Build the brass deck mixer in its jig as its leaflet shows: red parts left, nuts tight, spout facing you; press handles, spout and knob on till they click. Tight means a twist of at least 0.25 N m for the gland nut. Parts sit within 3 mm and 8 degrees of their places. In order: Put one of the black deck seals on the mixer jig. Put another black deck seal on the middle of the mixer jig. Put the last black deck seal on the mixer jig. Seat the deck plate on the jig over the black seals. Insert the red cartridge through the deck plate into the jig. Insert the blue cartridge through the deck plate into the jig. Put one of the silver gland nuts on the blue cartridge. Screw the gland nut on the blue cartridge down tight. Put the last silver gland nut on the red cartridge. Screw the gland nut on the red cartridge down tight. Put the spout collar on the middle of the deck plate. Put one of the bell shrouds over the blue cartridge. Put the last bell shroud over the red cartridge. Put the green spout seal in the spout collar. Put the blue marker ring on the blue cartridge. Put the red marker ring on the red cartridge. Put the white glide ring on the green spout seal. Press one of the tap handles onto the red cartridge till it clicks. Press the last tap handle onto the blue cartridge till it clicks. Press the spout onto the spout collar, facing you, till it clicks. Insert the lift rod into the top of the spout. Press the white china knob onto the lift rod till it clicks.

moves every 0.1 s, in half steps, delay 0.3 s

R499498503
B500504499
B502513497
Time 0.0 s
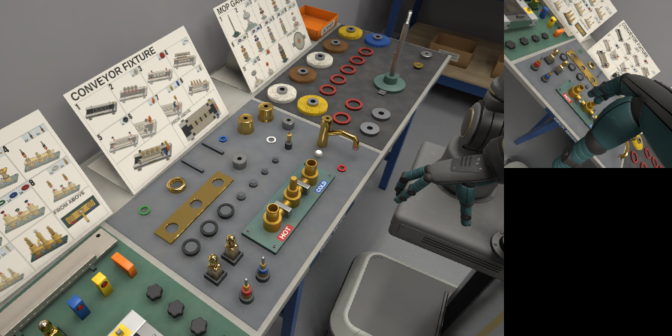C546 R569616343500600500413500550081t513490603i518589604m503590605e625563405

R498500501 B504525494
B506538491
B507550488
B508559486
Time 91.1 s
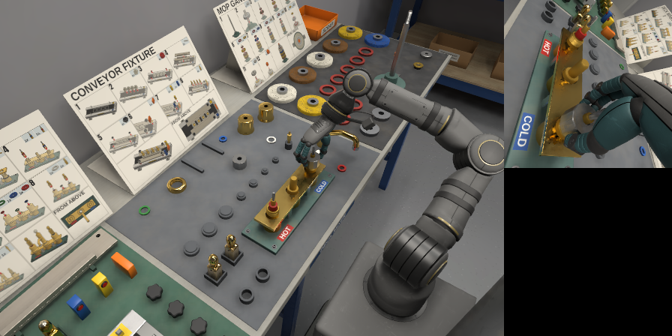C546 R537669425500600500410500456036t513514605i520563606m505563606e623645401

R500498500500652500500t503528491i498486497m499486495e498394331
R498498501501654502500
R498498501501654502500t502523493i498487497m500487496e426398341
R498500501501656502500t502518495i499489498m500489497
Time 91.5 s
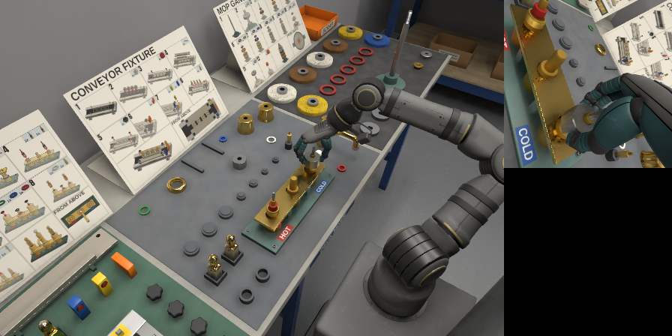C546 R537669425501600500403501524032t513518604i520562605m505563605e629632380

R498500501500656500500t502514497i499491498m501491498e385426399
R499500503500656500500t501511498i499493499m500493498
R499500503500654500500t501509498i499494499
R499500503502654499500t501509498m500494498
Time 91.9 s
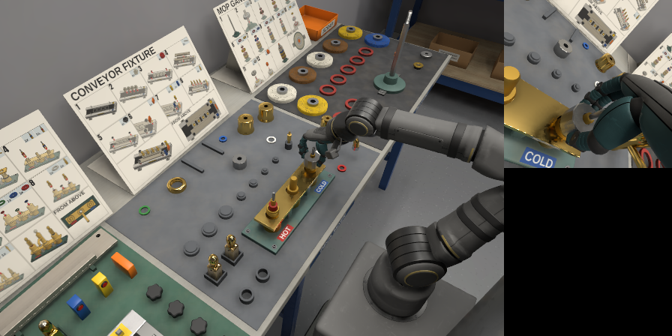C546 R537669425500600499452501588033t513517604i521563606m505563606e615617357

R498500501502654499500
R498500501502648499500t500509499i499495499m500495499
R498500501502616499500t500503500i500499500m500498500
Rt501500500i500501500m500501500
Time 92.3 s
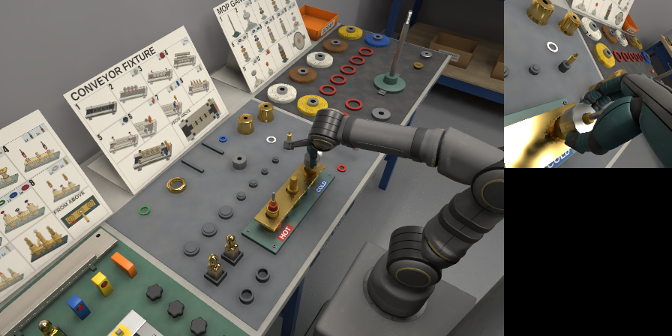C546 R537669425500600499533501595034t513516604i521562605m505562605e595610355

R500500500502492499500t501499500i500502500m500502500
R500500500500424500500t501499500i500503500m500502500
R502498499500376500500t500498500i500503500m500502500e611510464
R503498501500354500500t500497500i500503500m500503500
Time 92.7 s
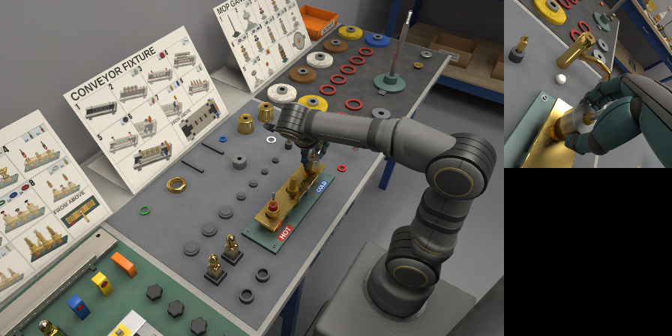C546 R537669425500600500572500569037t513514605i521564605m505564606e583609360

R500500500500348500500m500502500
R500500500500346500500e631542501
R498500501503346501500
R499498503501346502500t499500500i499500500e623564569
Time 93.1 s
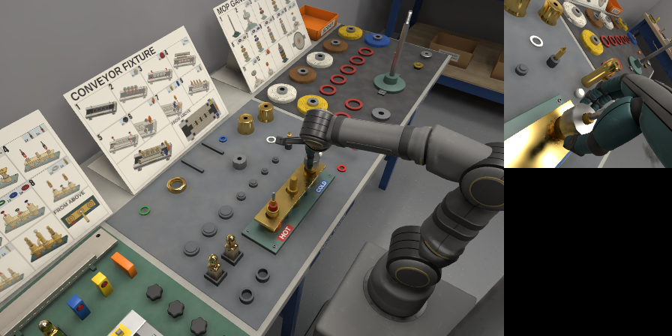C546 R537669425500600499511501599042t513512605i521567605m505567606e601611354

R499500503502346504500t500501500
R499500503501346502500e595592643
R499502503501344502500
R497504504500344500500
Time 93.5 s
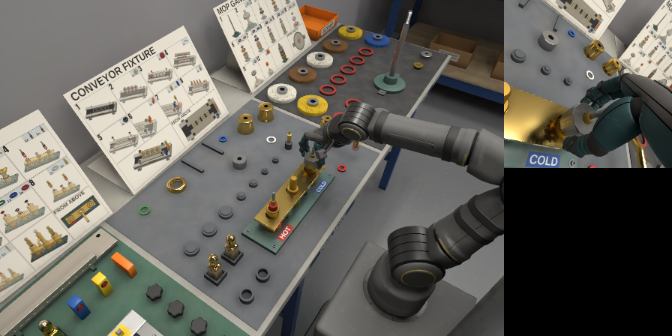C546 R537668425501600500434501575043t513511605i520567605m505567606e620620361

R497506504500344500500e492602672
R496506502500350500500t500503500i500497500m500497500
R498504501500384500500t500505500i500495500m500495500
Rm500495500
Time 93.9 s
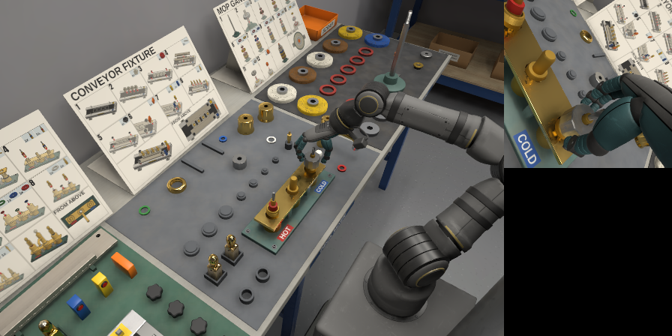C546 R537668425500600500400500502042t513512605i520567605m505567606e628636386

R498500501500508500500t500501500i500499500m500499500
R500500500500576500500t501514497i500494499m500494498e533462429
R500498500500624500500t502528491i499487497m500487495
R500498500500644500500t503535487i498483496m499483494
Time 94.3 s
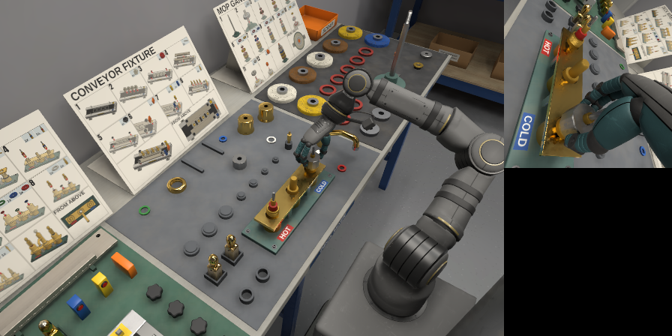C546 R537669425500600500410500456037t513515605i520564606m505564606e623643400

R497498499500652500500t504530489i498484496m499485494e492398332
R498498501500654500500t504529490m499484495
R498498501501654502500t503525492i499486497m500486496
R498500501501654502500t503521494i499488498m500488497e399416364
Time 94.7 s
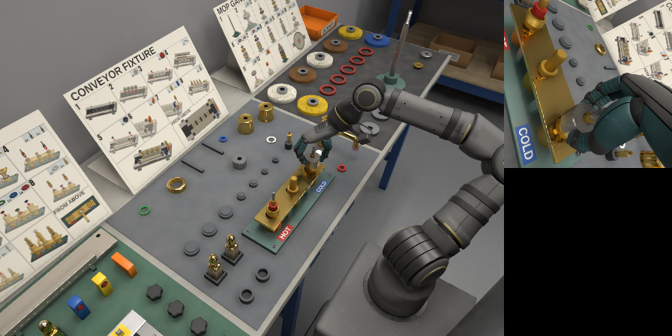C546 R537669425501600500403501524032t512518604i520563605m505563605e628631379

R498500501501654502500t502517496i499490498m500491497
R498500501500654500500t502513497i498492499m500492498
R498500501500654500500t502510498i498494499m500494498
R498500501501656502500t501508499i499495499m500495499
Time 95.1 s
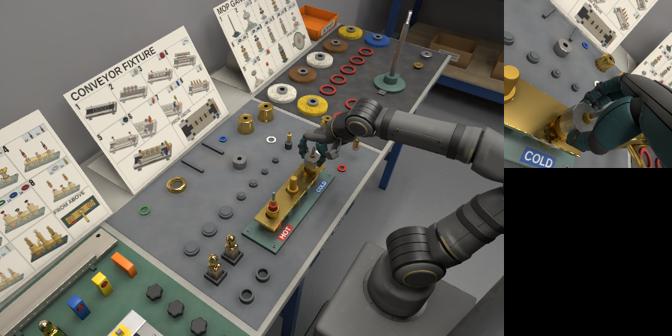C546 R537669425500600500452500588033t512518604i521563605m505563605e614617356

R499500503503656501500i499494499
R499500503503650501500i499495499
R498500501502616499500t500503500i500499500m500499500
R498500501502568499500t501501500i500501500m500501500
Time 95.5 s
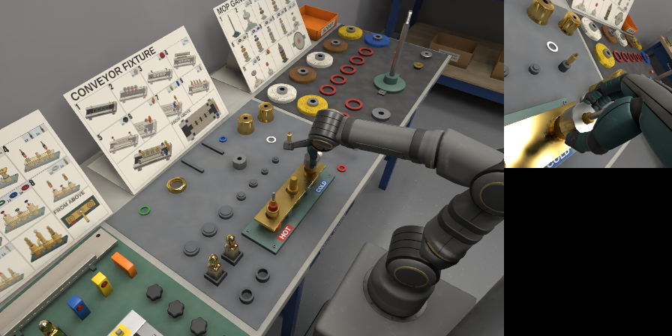C546 R537669425500600499533501594034t513516605i520563605m505562605e594610354

R500500500500490500500t501500500i500502500m500502500
R501500502500424500500t501499500i500503500m500502500e567504473
R501500502500376500500t501498500i500503500m500503500
R500500500500356500500t500497499i500503500m500503500
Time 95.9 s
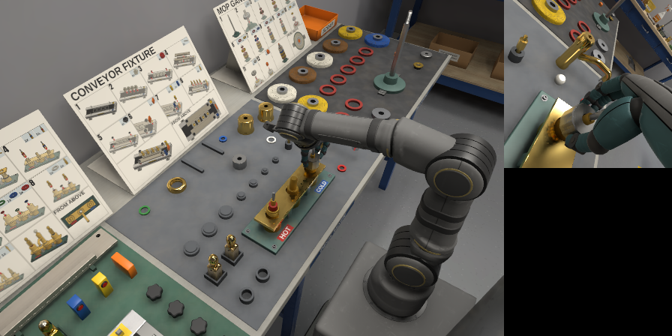C546 R537669425500600500572500569037t513515605i520564605m505564606e583609359

R500500500500348500500m500502500
R500500500500344500500e628540495
R500498500501344502500t500499500
R499498503501344502500e623558569
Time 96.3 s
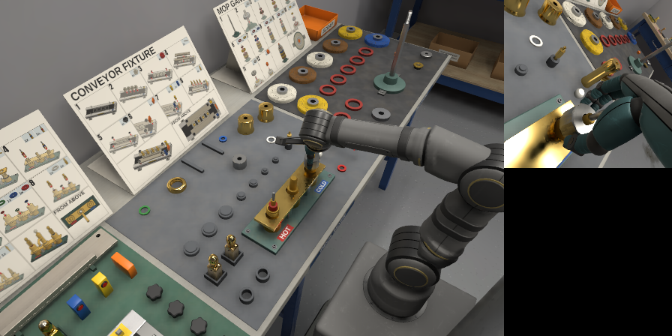C546 R537669425500600499511501599042t513512604i520567605m505567606e600611353

R499498503502346504500i500499500
R499500503501346502500t500501500e599584641
R499504503501344502500
R497506504500344500500
